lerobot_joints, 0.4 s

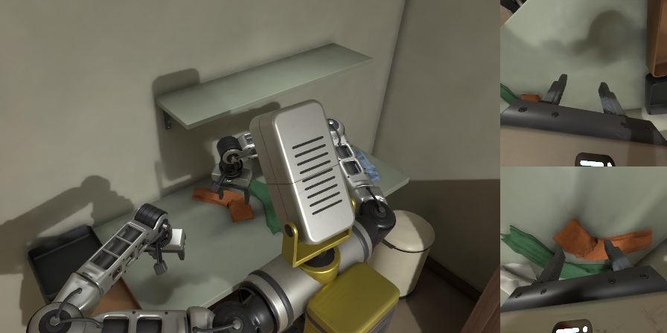R joints 107 28 -99 97 -84 92 -57, 462 -114 72, 11 -13 -99, 82 57 1, 74. L joints 117 61 -104 128 -81 72 -155, 383 168 85, 24 -23 -94, 68 73 -1, 60. Torso joints 223. Base. Camera -303 468 917, 61 -52 -60, -65 -76 0
{"right_j1.pos": 107.1, "right_j2.pos": 28.1, "right_j3.pos": -98.8, "right_j4.pos": 96.9, "right_j5.pos": -83.8, "right_j6.pos": 92.4, "right_j7.pos": -57.1, "right_grip.pos": 67, "left_j1.pos": 116.8, "left_j2.pos": 60.6, "left_j3.pos": -103.5, "left_j4.pos": 128.2, "left_j5.pos": -81.5, "left_j6.pos": 71.8, "left_j7.pos": -155.4, "left_grip.pos": 54, "t1.pos": 223.2, "forward.pos": 0.0, "left.pos": 0.0, "turn_left.pos": 0.0}

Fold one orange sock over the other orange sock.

{"right_j1.pos": 107.1, "right_j2.pos": 29.3, "right_j3.pos": -99.0, "right_j4.pos": 99.5, "right_j5.pos": -88.8, "right_j6.pos": 89.8, "right_j7.pos": -68.6, "right_grip.pos": 67, "left_j1.pos": 116.7, "left_j2.pos": 60.6, "left_j3.pos": -103.6, "left_j4.pos": 128.2, "left_j5.pos": -81.6, "left_j6.pos": 71.7, "left_j7.pos": -155.4, "left_grip.pos": 54, "t1.pos": 224.2, "forward.pos": 0.0, "left.pos": 0.0, "turn_left.pos": 0.0}
